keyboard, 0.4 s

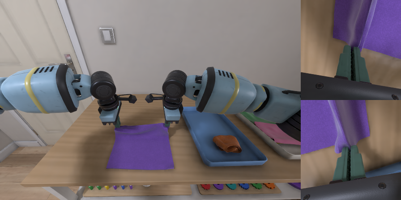R 77 330 331, -1 98 18, -1 -18 98, 3. L -148 332 326, 0 98 18, 2 18 -98, 3. Base. Head 0 32. Camera 1183, 0 53 85, 100 0 0

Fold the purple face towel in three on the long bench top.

R> r18 s21 i3 x1 L> r18 s21 i3 x3
